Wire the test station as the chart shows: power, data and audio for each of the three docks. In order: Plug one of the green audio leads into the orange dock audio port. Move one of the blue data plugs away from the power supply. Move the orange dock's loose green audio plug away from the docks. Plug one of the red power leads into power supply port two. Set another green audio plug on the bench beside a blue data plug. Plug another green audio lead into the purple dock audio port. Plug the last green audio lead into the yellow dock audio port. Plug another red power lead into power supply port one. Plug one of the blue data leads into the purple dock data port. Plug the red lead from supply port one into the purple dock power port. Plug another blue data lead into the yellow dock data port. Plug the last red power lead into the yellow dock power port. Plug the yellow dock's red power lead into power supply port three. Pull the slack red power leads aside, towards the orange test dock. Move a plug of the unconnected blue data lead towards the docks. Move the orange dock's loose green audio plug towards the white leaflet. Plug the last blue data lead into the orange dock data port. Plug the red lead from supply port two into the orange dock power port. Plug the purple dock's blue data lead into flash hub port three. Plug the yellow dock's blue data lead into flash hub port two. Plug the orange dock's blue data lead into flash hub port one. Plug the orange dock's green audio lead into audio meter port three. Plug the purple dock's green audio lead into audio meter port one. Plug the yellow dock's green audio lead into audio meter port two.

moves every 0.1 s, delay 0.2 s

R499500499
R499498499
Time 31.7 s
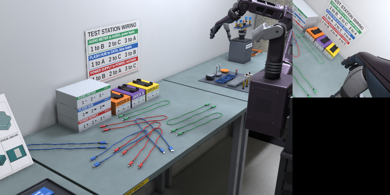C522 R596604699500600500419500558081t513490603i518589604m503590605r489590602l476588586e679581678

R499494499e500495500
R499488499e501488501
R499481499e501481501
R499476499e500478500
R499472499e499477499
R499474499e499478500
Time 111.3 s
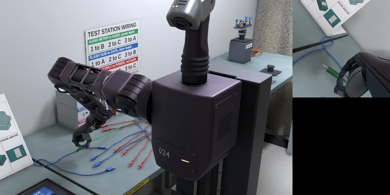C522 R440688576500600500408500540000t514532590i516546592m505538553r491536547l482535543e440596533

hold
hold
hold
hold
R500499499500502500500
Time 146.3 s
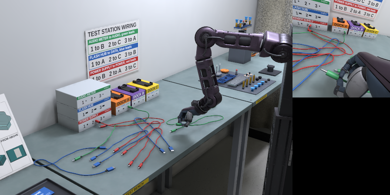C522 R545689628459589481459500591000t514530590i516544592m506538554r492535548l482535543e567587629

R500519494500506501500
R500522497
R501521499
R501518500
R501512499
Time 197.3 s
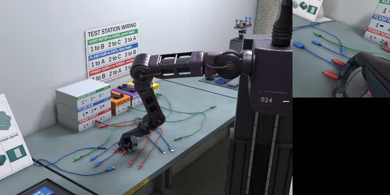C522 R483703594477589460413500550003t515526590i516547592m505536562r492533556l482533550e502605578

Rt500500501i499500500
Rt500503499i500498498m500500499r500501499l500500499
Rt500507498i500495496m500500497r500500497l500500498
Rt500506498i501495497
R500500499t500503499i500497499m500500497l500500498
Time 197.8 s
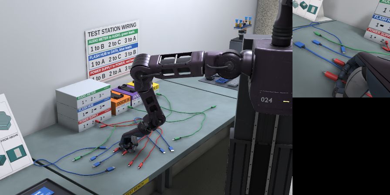C522 R483703594478589460413500549001t515526590i516543592m505536562r492533556l482533550e502605578

Rm500500497r500500497l500500498
hold
Rt500504500l500501499
Rt500505499i501496498r500501499l500501499
R500498499t500507497i501494496m500501498r500501499l500501499
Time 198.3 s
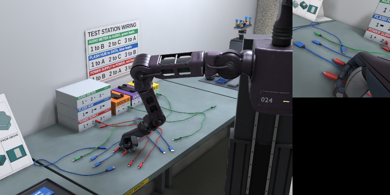C522 R483703594478589460413500550000t515527590i516542591m505536558r492533552l482533547e502606578

R500495499t501509496i502492495m500500498r500501498l500501498
R501488499t501509496m500500498r500500498
R501481499t501506498i500495497m500500498r500500498l500501498
R501473499r500501498
R501470499
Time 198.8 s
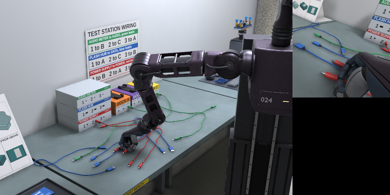C522 R483701594478589460413500550000t514528590i516541591m505537555r492534550l482534545e502603579

R501475499m500501499
R501483499t501507497i501494496r499501499
R501491499
Rl500500499
Rt501508497
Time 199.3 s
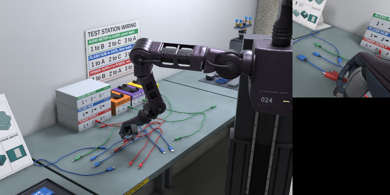C522 R484689594477589460413500550000t514528590i517541591m505538553r492535548l482535543e502591580

hold
Ri500493496
hold
B501499499
B506495492
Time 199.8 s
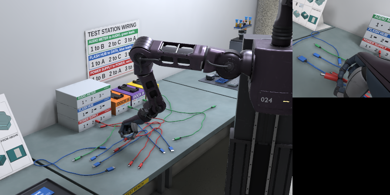C522 R483688594477589460413500549000t513528591i517541591m505538553r491536547l481535543e502590580

Rt502509496i501493495 B514486479
B523476465
Ri501492495 B531468453
R497501498 B536462444
B540457437
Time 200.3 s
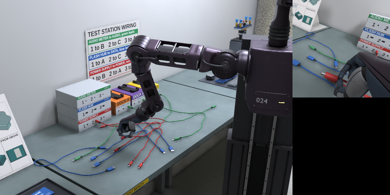C522 R479688598475589462416500555000t513528591i516541591m505538553r491536547l481535542e497590583

Ri502492494 B542454434
Rt502510495 B543453433
B541456437
Ri502491494 B537461443
B530469454
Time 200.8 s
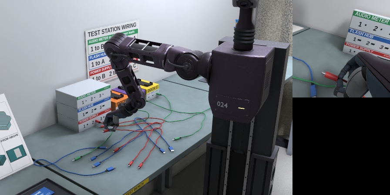C522 R461688616467589469431500573000t513528591i516541591m505538553r491536547l481535542e476590597

Rt502511495 B523476465
B514485478
Ri502491493 B506495491
hold
Ri502490493
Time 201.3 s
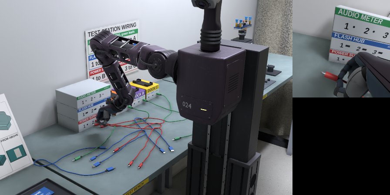C522 R452689630463589474444500583000t513528591i516541591m505538553r491536547l481535542e463590610

Rt502512494
hold
hold
hold
hold
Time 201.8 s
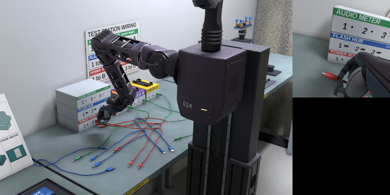C522 R452688630462589474444500583000t513529591i516541591m505538553r491536547l481535542e463590609

R501499499500502500500
R501499499500504500500
R501499499500507499500
R501499499500510499500
R502499499500514499500
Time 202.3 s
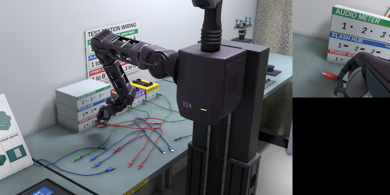C522 R452688630462589475445500584000t513529591i516541591m505538553r491536547l481535542e463590609

R502499499499516499500
R502499499499518499500
R503499499499518498500
R503498500499519498500
R503498500499519499500
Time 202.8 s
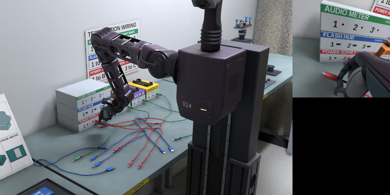C522 R453688631458589484468502595000t513529591i516541591m505538553r491536547l481535542e464587609

R503499499499518499500
R502499499499518499500
R502499500499519499500
R502499500499519499500
R502498500499518499500
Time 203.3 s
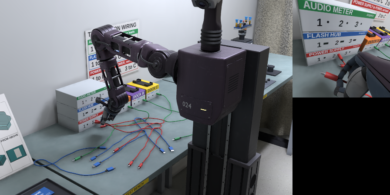C522 R454688632457590496501505600000t513529591i516541591m505538553r491536547l481535542e464584609

R502498499498518499500
R502499499498519499500
R502499499498519499500
R502499500499518500500e502498502
R502499500499518500500
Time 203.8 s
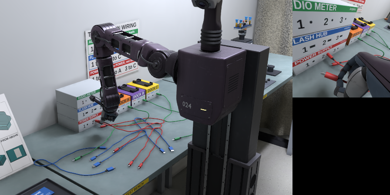C522 R455687632459591508534507594000t513529591i516541591m505538553r491536547l481535542e464581609

R502500500498517500500
R500502501498516500500
R497507503499513500500
R495511505500509500500
R492515507500506500500
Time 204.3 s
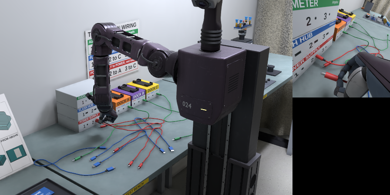C522 R456688633463591517561510578000t513529591i516541591m505538553r491536547l481535542e464581609

R491517508
R490517507500501500500
R492515506
R494511504
R497506502
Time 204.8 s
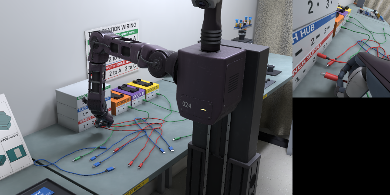C522 R452695637465592520569511572000t513529591i516541591m505538553r491536547l481535542e462589608

R499502501
hold
hold
hold
hold
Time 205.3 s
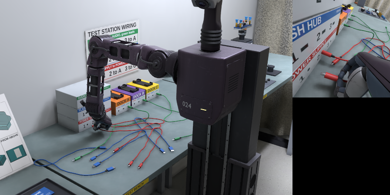C522 R450699639465592520569511572000t513529591i516541591m505538553r491536547l481535542e462592608

R498500500
R495500502
R492501504
R491501505
R492500506
R494500505
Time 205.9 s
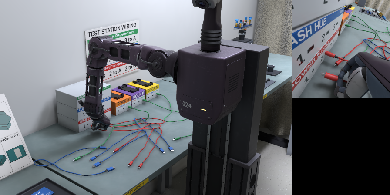C522 R447699640465592520569510572000t513529591i516541591m505538553r491536547l481535542e461593607

R495499503
R495499503
R496499502
Rt503512494
R498499500
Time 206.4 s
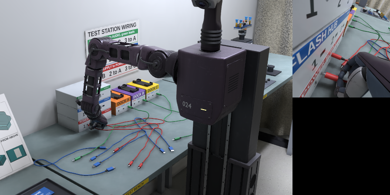C522 R444700643465592520569510572000t513529591i516541591m505538553r491536547l481535542e461594607

hold
hold
R497498499t504516491i503486489
R497497499t504517490i504485488
R496496499
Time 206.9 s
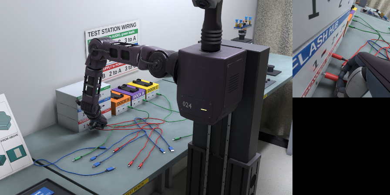C522 R444700643465592520569510572000t513529591i516541591m505538553r491536547l481535542e461595607

R494496499
R493496500t504517490
R491497502
R490498503
R489498504i504484487
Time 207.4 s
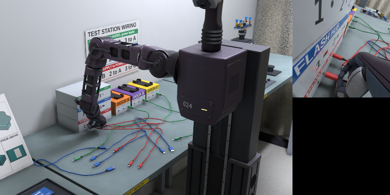C522 R443698643466592520569510571000t513529591i516541592m505538553r491536547l481535542e461594607

R489498505
R491499503
hold
hold
R493499502t504515491i504485488
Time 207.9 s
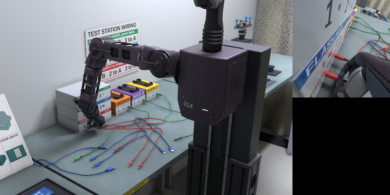C522 R442698643466592520569510571000t513530591i516542592m505538553r491536547l481535542e461595607

R495499501t503514492i503486489
R498499500t503513493i503487490
R501499498t503512494i503488492
R503499497500500500500t503511494
R504499496
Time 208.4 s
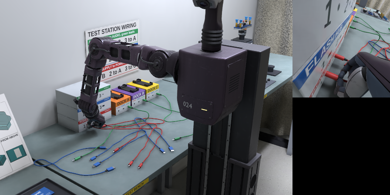C522 R442698643465592520569510572000t513530591i516542592m505538553r491536547l481535542e461594607

Rt502507496i502492494m500500499
Rt502508496i502491494
Rt501509495
Rt501510495i502490493
hold
R501499498
hold
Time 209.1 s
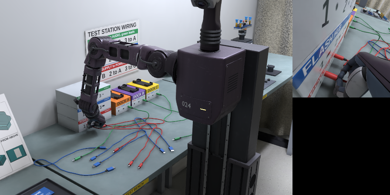C522 R442698643465592520569511571000t514529591i516542592m505538552r491536547l481535542e461593607

hold
hold
R501499499
hold
hold
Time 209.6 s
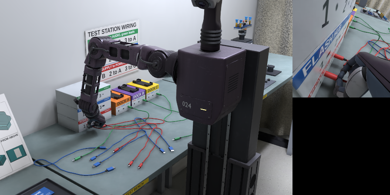C522 R442698643465592520569511571000t514529591i516542592m505538552r491536547l481535542e461593607

hold
R501499498m500500501
R502499497t501507497i501496496m500499503r500500501l500500501
R503499496t500501499i499505499m500499505r500498505l501498505
Rt500497500i499511500m500498507l501497505
Rt500496500i498511500m500500505l501499505
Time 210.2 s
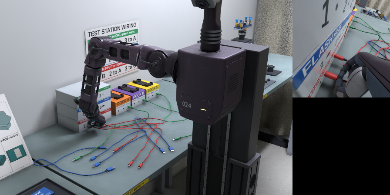C522 R442698643465592520569510571000t515529591i517542592m505537554r491536548l481535543e461593607

Rt500496500m500500505r500500502l500500503
Ri499503500r500500502
hold
Ri500499500r500500502l501500501
hold
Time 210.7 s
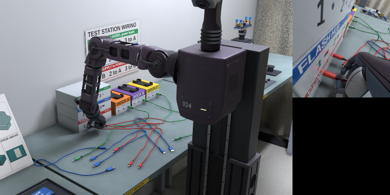C522 R443698642465592520569511572007t515525590i515554592m505536562r491534553l482533549e461593607

hold
Rr500500501
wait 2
R501496498
R503492497
R507484494
R511478491
R514473488
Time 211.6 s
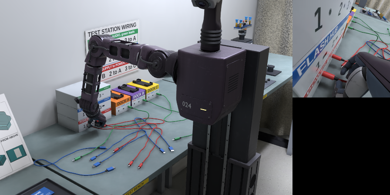C522 R444696642465592520569511571007t515525590i515553592m505536562r491534555l482533550e461592607

R516473486
R513478489
R509485492
R504493496
R502498498
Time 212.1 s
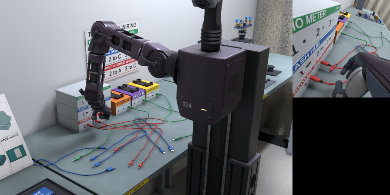C522 R450684636465592520569511572007t515525590i515553592m505536562r491534555l482533550e464579608

hold
hold
B500504500
B501517500
B503531500
B504538499
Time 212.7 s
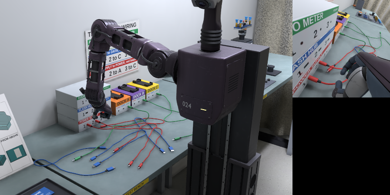C522 R451683636466592520569511571007t515525590i515553592m505536562r491534555l482533550e465577608

B503533499
B501520500
hold
hold
hold
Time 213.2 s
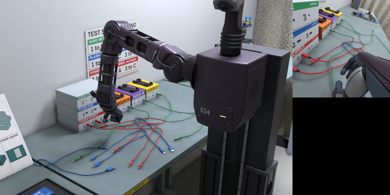C522 R464682623465591521569510572007t515525590i515553592m505536562r491534555l482533550e477577597

hold
hold
hold
hold
Ri500501500
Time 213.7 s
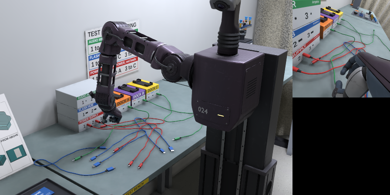C522 R463683625465592520569510571007t515525590i515553592m505536562r491534555l482533550e477577597

R500500498500498500500
R500499495500496500500t500499500i500502500
R500499492501492500500i500501500
R499499489501489500500t500498500i500502500
R499500487501485500500
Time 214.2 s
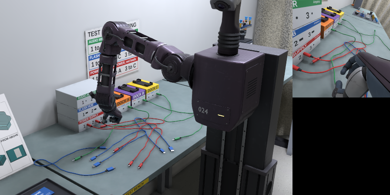C522 R462683624465592519567511573008t515525590i515554592m505536562r491534555l482533550e477577597

R498500485502483500500t500498500
R498501484502481500500
R498501483501481501500
R498500483501481501500
R497500483501481501500
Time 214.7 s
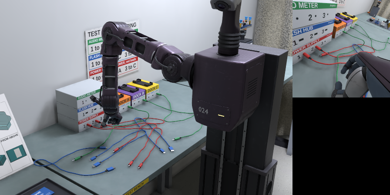C522 R461683618462591513549508587011t514523590i515556592m505536562r491534555l482533550e476577597

R497500483501480501500
R498501483501480501500
R498501483501481501500
R497501484502481501500
R497500484502480501500
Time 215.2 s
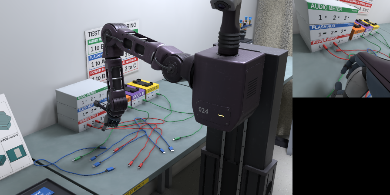C522 R460684609458591499512507599011t514522590i515556592m505536562r491534555l482533550e475579596

R497500483501481501500
R497500483501481501500
R497500483501480501500
R497501484501480501500e501505502
R497501483500480501500
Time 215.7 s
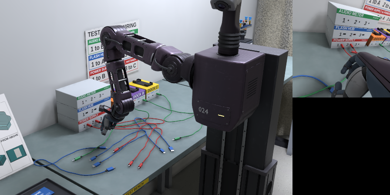C522 R458684601459590487478504598011t514522590i515556592m505536562r491534555l482533550e475581596

R497500483500481502500
R497500484501481502500
R497500484501480502500
R497501483500480501500
R497502484500481501500
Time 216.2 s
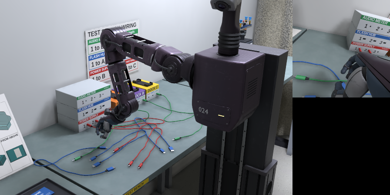C522 R456685592464590475446502584011t514522590i515556592m505536562r491534555l482533550e474583596

R497504485500483501500
R497508487500486501500
R498513489500489501500
R499517493500492501500
R500518496
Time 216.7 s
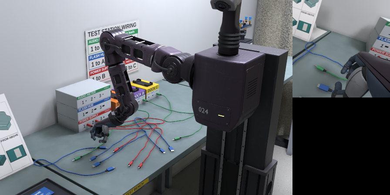C522 R455687585472589465423501563011t514522590i515556592m505536562r491534555l482533550e474585596

R500515498500498500500
R500511498
R500505499500500500500
hold
hold
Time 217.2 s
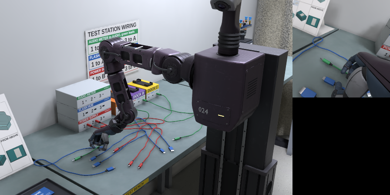C522 R454695583475589462417500556011t514522590i515556592m505536562r491534555l482533550e473593596

hold
R499502497
R497506495
R494511493
R493514493
R495514495
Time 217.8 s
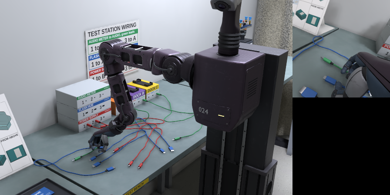C522 R454696582474589462418500557011t514522590i515556592m505536562r491534555l482533550e473595596

R498512497
R500508498
R500506498
hold
hold
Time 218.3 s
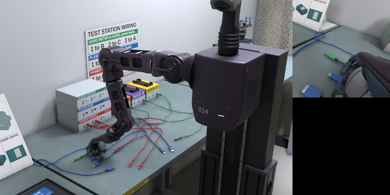C522 R451703580474589462418500557011t514522590i515556592m505536562r491534555l482533550e472601595

Rt500505500i500495500
hold
hold
Ri501495500
hold
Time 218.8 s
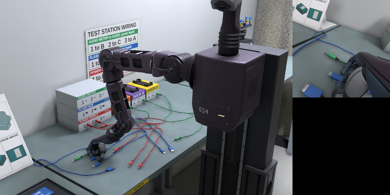C522 R451703580474589462418500557007t515525590i515553591m505536562r491534555l482533550e472602595

Rt500502500i501495500
Rt500498500i499500500
Rt500501499i500498499m500500499r500500499l500500499
R501500499t500504498i500496497m500500497r500500497l500500498
Ri501496498
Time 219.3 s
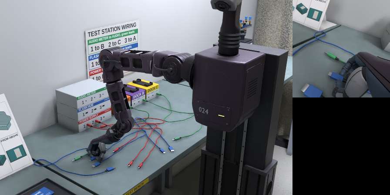C522 R451703580474589462418500557004t515526590i515549592m505536562r491534555l482533550e472602595

Rm500500497l501500498
Rt500502500i500498500m500500497r500500498l501500498
Rr500500498
Rr500501498
R500500500l500501499
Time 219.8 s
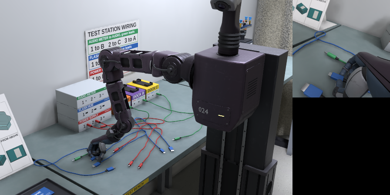C522 R451703580474589462418500557003t515527590i515548591m505537558r491534552l483533547e472602595

hold
R500499499t500503499i500497499
R500497499t500504498i501496498m500501499r500501499l500500499
R500492499i501497498m500501498
R501485499t500504499i501496498
R501477499r500500499l500501499
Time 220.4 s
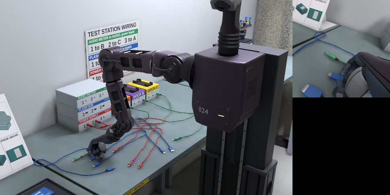C522 R451703580474589463418500557003t515527590i515548592m506537556r492535550l482534545e472601595

R500471499
R500472499
R501478499
R501487499
hold
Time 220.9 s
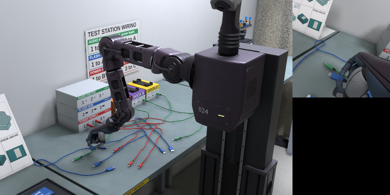C522 R451691580474589463418500557003t514527590i516548592m506537555r492535549l482535544e473590596

hold
hold
hold
R501499501500503500500
R503499503500506500500
R505498507501511500500
